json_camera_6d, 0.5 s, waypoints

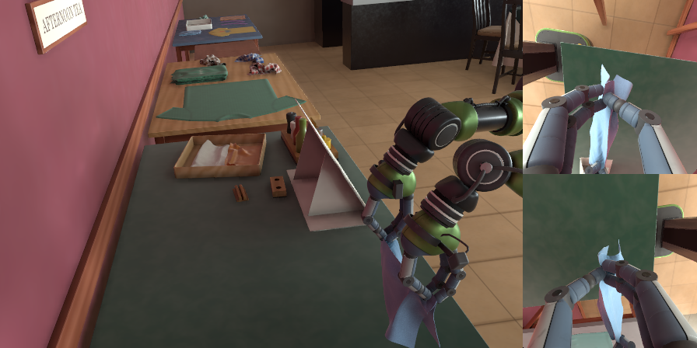R 256 117 978, 8 90 43, 99 -10 3, 0, tips 0 -14 144, 12 -2 144, -12 -3 145. L 271 196 809, 8 90 43, -98 14 -11, 0, tips 0 0 143, 12 -17 144, -12 -11 146. Base. Camera 743, -7 -90 -42
{"right": {"position": [0.256, 0.117, 0.978], "rotation": [-0.068, -0.427, 0.901, 0.994, -0.104, 0.025], "gripper": 0.000, "thumb": [0.000, -0.014, 0.144], "index": [0.012, -0.002, 0.144], "middle": [-0.012, -0.003, 0.145]}, "left": {"position": [0.271, 0.196, 0.809], "rotation": [0.157, 0.419, -0.894, -0.984, 0.143, -0.106], "gripper": 0.000, "thumb": [0.000, 0.000, 0.143], "index": [0.012, -0.017, 0.144], "middle": [-0.012, -0.011, 0.146]}, "base": [0.000, 0.000, 0.000]}

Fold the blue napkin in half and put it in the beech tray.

{"right": {"position": [0.255, 0.115, 0.987], "rotation": [-0.066, -0.421, 0.905, 0.994, -0.105, 0.024], "gripper": 0.000, "thumb": [0.000, 0.000, 0.138], "index": [0.012, -0.011, 0.140], "middle": [-0.012, -0.014, 0.139]}, "left": {"position": [0.271, 0.192, 0.817], "rotation": [0.156, 0.412, -0.898, -0.984, 0.142, -0.106], "gripper": 0.000, "thumb": [0.000, -0.014, 0.135], "index": [0.012, -0.013, 0.143], "middle": [-0.012, 0.006, 0.139]}, "base": [0.000, -0.113, 0.000]}
